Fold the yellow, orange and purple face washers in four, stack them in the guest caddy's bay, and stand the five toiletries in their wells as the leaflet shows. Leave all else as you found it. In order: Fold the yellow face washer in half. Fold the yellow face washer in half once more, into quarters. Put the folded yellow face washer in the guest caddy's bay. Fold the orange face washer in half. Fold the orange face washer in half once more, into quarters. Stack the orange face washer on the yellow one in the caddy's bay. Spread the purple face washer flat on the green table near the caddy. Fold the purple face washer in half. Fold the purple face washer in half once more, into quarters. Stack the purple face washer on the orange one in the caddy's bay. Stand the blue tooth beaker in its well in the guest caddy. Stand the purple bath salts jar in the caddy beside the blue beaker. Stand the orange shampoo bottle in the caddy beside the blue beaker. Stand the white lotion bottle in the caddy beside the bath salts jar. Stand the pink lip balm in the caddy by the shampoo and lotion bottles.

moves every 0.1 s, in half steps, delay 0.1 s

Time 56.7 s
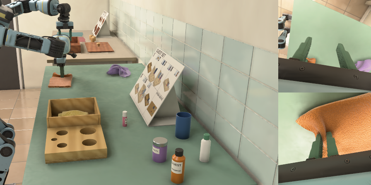C519 R375643742500600500515500401010e387580667 L369596807501600500593500537059e295539830

R501508493499500502495
R501506496497500500495
hold
hold
R502492494500502500500
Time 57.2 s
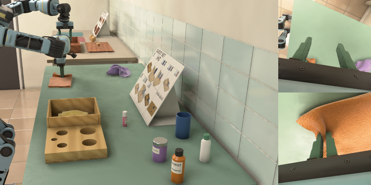C519 R375643742500600500515500401009e388580666 L369596807501600500593500537059e295539830

R503480487502502501500
R503458480504500501500
R504438475507500501500
R506430467509500502500
R508432458513500503500
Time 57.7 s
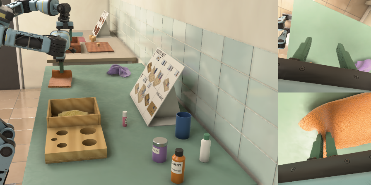C519 R376632737500600504514504401009e391577660 L369596807501600500593500537059e295539830

R509444446519500505500e523480413
R510460436523500506500
R512486430525500504500
R512510430525500504500
R510528439522500505500
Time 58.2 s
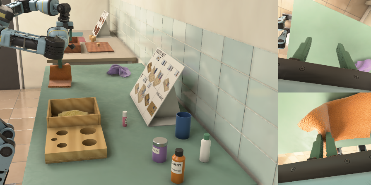C519 R378622720497597524514524404008e395574635 L369596807501600500593500537059e295539830

R508538448518500504500
R508544458513500503500
R505542468510500503500
R503532480
R503520487503500500500
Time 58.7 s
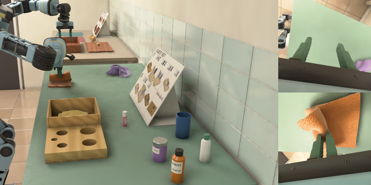C519 R380632708494593537513538408008e389582612 L369596807501600500593500537059e295539830

R502510494
R500504497
hold
hold
R501500498500500500510
R502498497502500501527
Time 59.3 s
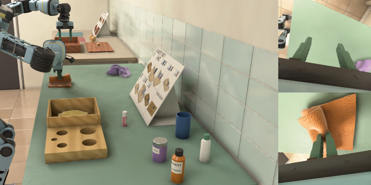C519 R380634707494592538513538409008e388583609 L369596807501600500593500537059e295539830

R502498494
R500498490500500500511
R500492490
R502484488e502484491
R502466488497500500500e506474492
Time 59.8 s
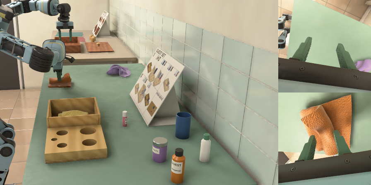C519 R381633705494592538513539409042e387582607 L369596807501600500593500537059e295539830

R496452492493502499500
R488452506481504498500
R477462523470506496540
R469474536461506495540
R466486540457506494540
